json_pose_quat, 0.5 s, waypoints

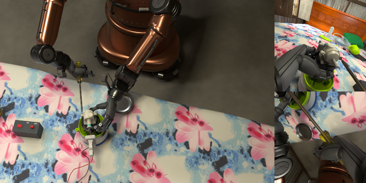R 585 -58 163, -37 91 -19, 8 -18 -98, 0, tips 26 44 97, 17 33 55, 5 33 55, -8 28 50. L 773 -5 138, 56 -76 -34, -81 -59 -1, 56, tips 12 -3 105, 17 -72 106, 3 -72 105, -11 -76 102. Camera 1172 264 1273, -44 -11 -89, -25 97 1
{"right": {"position": [0.585, -0.058, 0.163], "rotation": [0.623, -0.758, -0.151, 0.119], "gripper": 0.000, "thumb": [0.026, 0.044, 0.097], "index": [0.017, 0.033, 0.055], "middle": [0.005, 0.033, 0.055], "ring": [-0.008, 0.028, 0.050]}, "left": {"position": [0.773, -0.005, 0.138], "rotation": [0.257, 0.730, -0.373, 0.512], "gripper": 0.056, "thumb": [0.012, -0.003, 0.105], "index": [0.017, -0.072, 0.106], "middle": [0.003, -0.072, 0.105], "ring": [-0.011, -0.076, 0.102]}}

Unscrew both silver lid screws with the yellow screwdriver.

{"right": {"position": [0.582, -0.057, 0.164], "rotation": [0.628, -0.756, -0.144, 0.114], "thumb": [0.026, 0.045, 0.097], "index": [0.017, 0.036, 0.049], "middle": [0.005, 0.035, 0.049], "ring": [-0.008, 0.032, 0.048]}, "left": {"position": [0.773, -0.006, 0.138], "rotation": [0.259, 0.730, -0.373, 0.511], "gripper": 0.041, "thumb": [0.014, -0.036, 0.100], "index": [0.017, -0.052, 0.104], "middle": [0.004, -0.061, 0.104], "ring": [-0.010, -0.072, 0.103]}}
